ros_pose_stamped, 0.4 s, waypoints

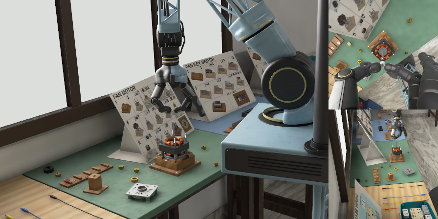R 527 -268 1013, 0 0 -100, -87 -48 -1, 7, tips 0 -18 158, 30 101 173, 0 13 161, -30 101 173. Base. Camera -184 1257 1524, 42 -86 -29, -90 -42 -6
pose: {position: {x: 0.5270, y: -0.2683, z: 1.0133}, orientation: {x: -0.862, y: 0.507, z: -0.001, w: 0.002}}
gripper: {position: 0.0070}
thumb: {thumb_x: 0.0000, thumb_y: -0.0176, thumb_z: 0.1580}
index: {index_x: 0.0303, index_y: 0.1005, index_z: 0.1732}
middle: {middle_x: 0.0000, middle_y: 0.0127, middle_z: 0.1608}
ring: {ring_x: -0.0303, ring_y: 0.1006, ring_z: 0.1734}
base: {forward: 0.0000, left: 0.0000, turn_left: 0.000}

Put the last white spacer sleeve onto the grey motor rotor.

pose: {position: {x: 0.5272, y: -0.2683, z: 1.0044}, orientation: {x: -0.862, y: 0.508, z: -0.001, w: 0.002}}
gripper: {position: 0.0000}
thumb: {thumb_x: 0.0000, thumb_y: -0.0139, thumb_z: 0.1555}
index: {index_x: 0.0303, index_y: 0.1002, index_z: 0.1734}
middle: {middle_x: 0.0000, middle_y: 0.0073, middle_z: 0.1583}
ring: {ring_x: -0.0303, ring_y: 0.1009, ring_z: 0.1731}
base: {forward: 0.0002, left: 0.0000, turn_left: 0.000}
